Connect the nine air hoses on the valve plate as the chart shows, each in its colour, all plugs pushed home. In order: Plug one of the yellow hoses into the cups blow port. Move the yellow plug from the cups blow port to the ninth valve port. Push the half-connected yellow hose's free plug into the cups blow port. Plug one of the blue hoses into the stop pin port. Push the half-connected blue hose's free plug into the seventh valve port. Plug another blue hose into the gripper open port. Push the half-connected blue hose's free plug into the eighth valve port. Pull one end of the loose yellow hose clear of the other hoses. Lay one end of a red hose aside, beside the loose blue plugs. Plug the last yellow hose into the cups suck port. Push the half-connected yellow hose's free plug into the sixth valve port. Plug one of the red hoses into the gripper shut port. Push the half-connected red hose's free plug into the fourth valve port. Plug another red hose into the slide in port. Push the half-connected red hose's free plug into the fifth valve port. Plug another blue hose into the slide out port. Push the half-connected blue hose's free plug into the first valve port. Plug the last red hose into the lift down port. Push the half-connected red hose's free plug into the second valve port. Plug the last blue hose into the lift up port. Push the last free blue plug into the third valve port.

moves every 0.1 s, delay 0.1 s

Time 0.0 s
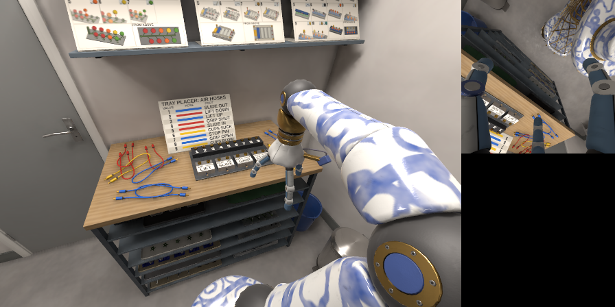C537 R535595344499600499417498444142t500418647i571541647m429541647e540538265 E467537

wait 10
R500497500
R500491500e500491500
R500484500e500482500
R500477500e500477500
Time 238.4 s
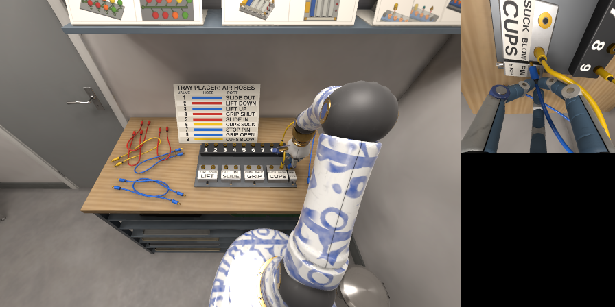C550 R568658376513598515532481593007t500485648i512501647m493505646e547543307 E500550

hold
R499487499
R499476498
R499480499
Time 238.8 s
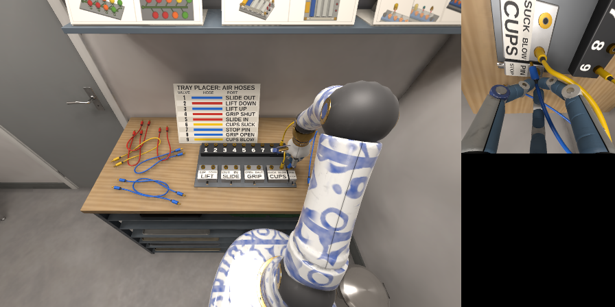C550 R567654376513598516532481593007t500485648i512501647m493505646e546541304 E500550

hold
hold
hold
hold
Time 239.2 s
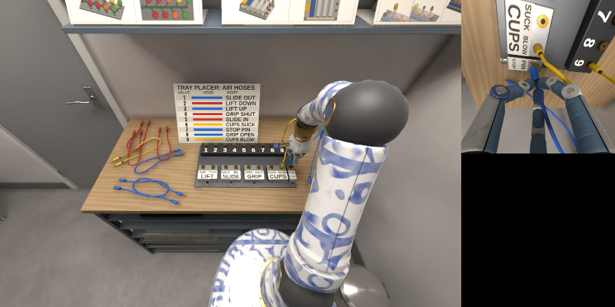C550 R567651376513598515532481593007t500485648i512501647m493505646e546540303 E500550

hold
hold
hold
hold
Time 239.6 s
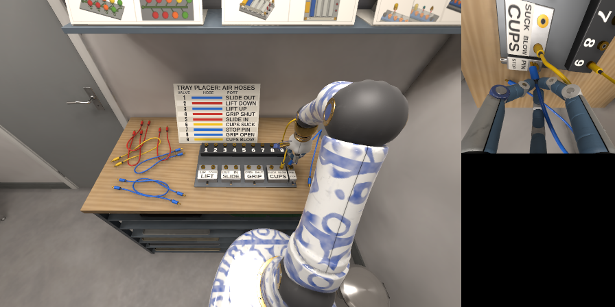C550 R567651376513598515532481593007t500485648i512501647m493505646e546540304 E500550

hold
hold
hold
R502501501500505497500
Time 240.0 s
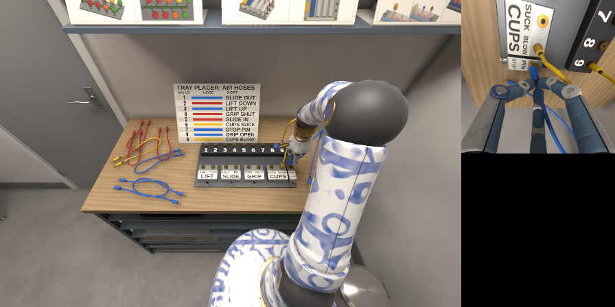C550 R567651376513598515532481593007t500485648i512501647m493505646e546540304 E500550

R503503502500510494500
R504504503500512493500
R505503504501512493500
R506503504501511492500
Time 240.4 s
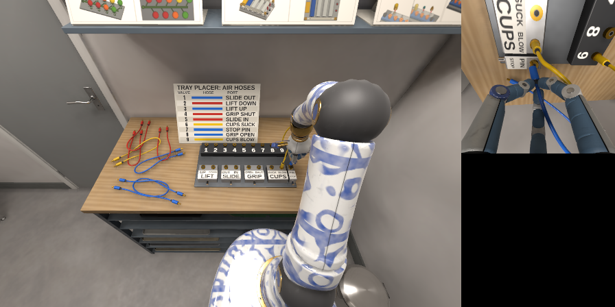C550 R569653377524596513545478587007t500485648i512501647m493505646e541542307 E500550

R505503503501511493500
R503502502501507495500
hold
hold
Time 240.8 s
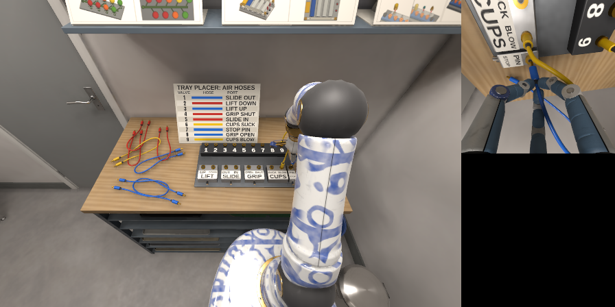C550 R571653378532594511551473582007t500485648i512501647m493505646e537543310 E500550

hold
hold
hold
hold
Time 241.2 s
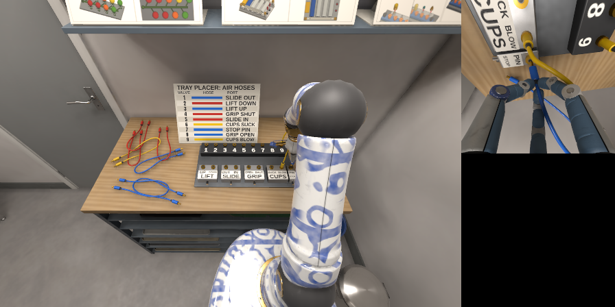C550 R571653378532594511551473582007t500485648i512501647m493505646e537543310 E500550

hold
R500503500
R500505499
R501506499
R503505500
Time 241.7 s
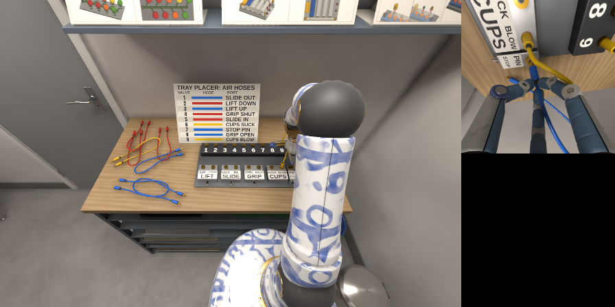C550 R571655378532594511551473582007t500485648i512501647m493505646e537544310 E500550

R503504500
R502503500
R501503500t500509498i491504499m500499501
R500500500i490503498m500499500
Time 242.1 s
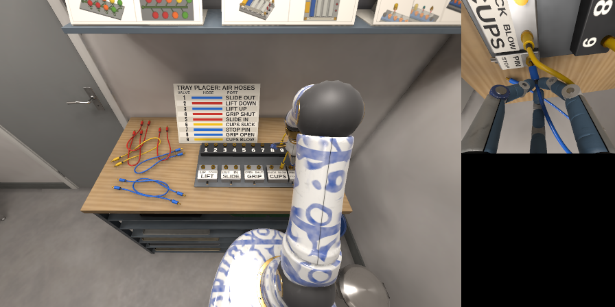C550 R572656378532594511551473582007t500486648i512502647m493505646e538544311 E500550

Rt500509498i490503498
Rt500511496i488501495
Rt500511495i488500495
Rt500511493i489498495
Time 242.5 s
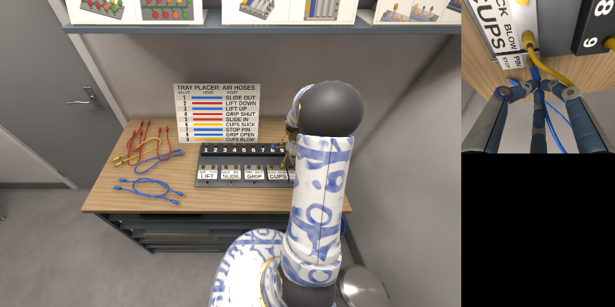C550 R572656378532594511551473582007t500491648i509508649m491508648e538544311 E500550

Rt500498499i498493497
Rt500494500i497490496
Rt500493501i496489496
Rt500493502i495488495
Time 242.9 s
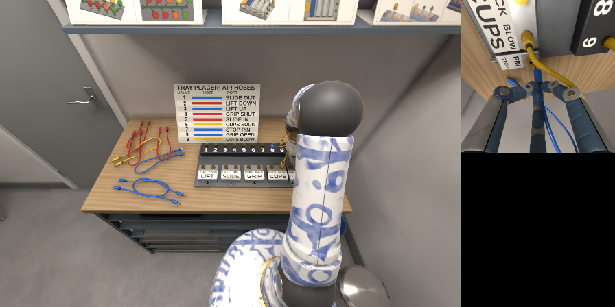C550 R572656378532594511551473582006t500489646i509507648m490504648e538544311 E500550

R501499500i495489495
R504497496499501503500t500500502i494490495
R508494492498502508500t500505500i493494495
R513497488497503512500t500506501i491499496
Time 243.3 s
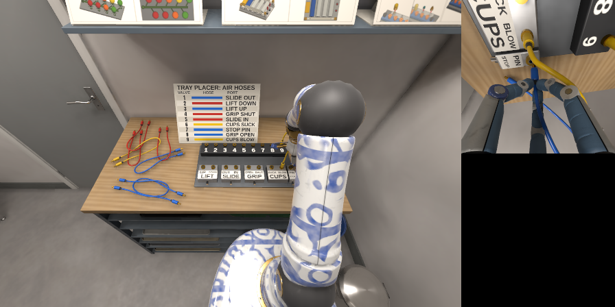C550 R573656377529595510553475581006t500484648i509500646m492504647e541543310 E500550

R516503485496504514500t500508499i490503496
R517508483496505516500t500511497i490503496
R517510483496505516500t500513493i490503495
R512514488497504512500
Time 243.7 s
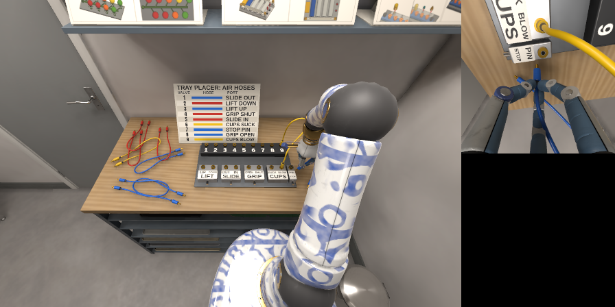C550 R579657370509599504561491579005t500489649i508504647m492507648e553544309 E500550

R505519494498502507500
R500515498
hold
R500500499
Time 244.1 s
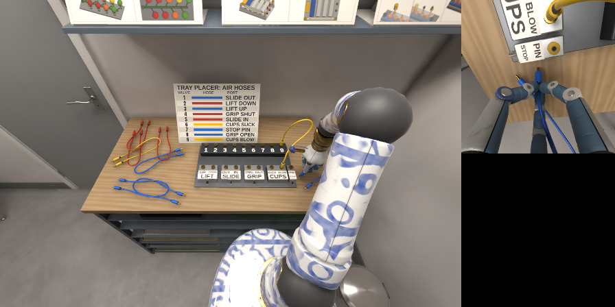C550 R581663368500600501564499577004t500493646i506507646m491509648e557547311 E500550

hold
hold
hold
hold
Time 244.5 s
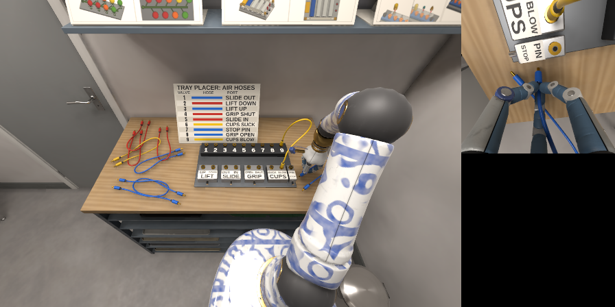C550 R581663368500600501564499577004t500493646i506507646m491509648e557547311 E500550

R495499500
R490499500
R487499500
R487499500
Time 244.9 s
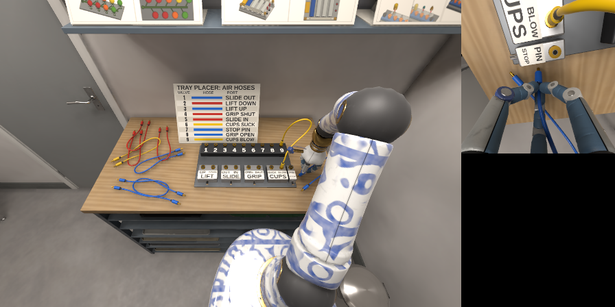C550 R578663368501600501564499577004t500493646i506507646m491509648e555546311 E500550

R487499500500500498500
R488499500500500495500
R490500499500500491500t500496501i501495501
R492500499500500488500t500493501i502493501
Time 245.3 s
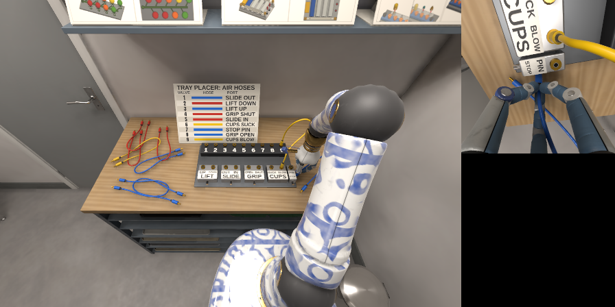C550 R573663368505600501564496577004t500493646i506507646m491509648e550545311 E500550

R493499499500500486500t500493501i501495501
R494499500500500487500t500498500i500499499
R496500500500500492500t500502500
Rt500504499
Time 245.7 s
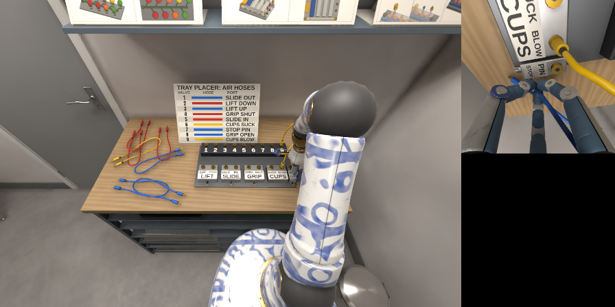C550 R571663368523597501562484577006t500487647i508503647m491505648e540545311 E500550

Rt500505499
Rt500507498
Rt500508498m503496498
Rt500508497m504493497
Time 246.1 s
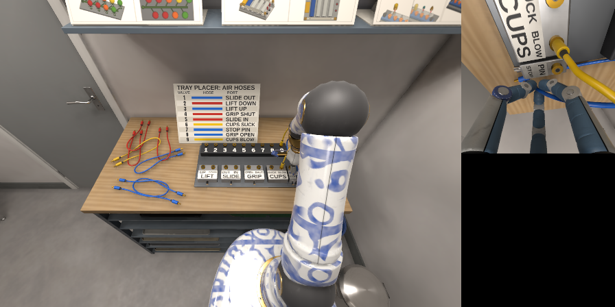C550 R571663368524597501562484577005t500490647i510504647m492507647e540545311 E500550

Rm504490497
R501496500t500506496m504489496
R504487501t500506495m504489496
R507479502t500505495m505488495
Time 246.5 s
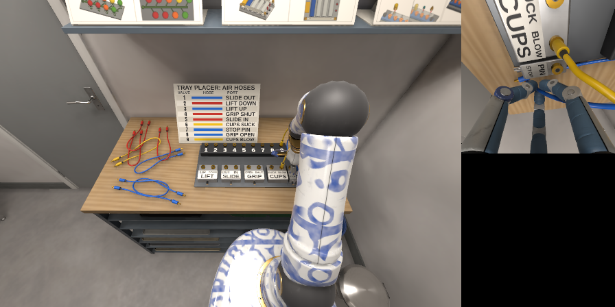C550 R571662368524597501562484577005t500490647i510505647m492507648e540544310 E500550

R508475503m505488495
R507478503
R504486502
hold
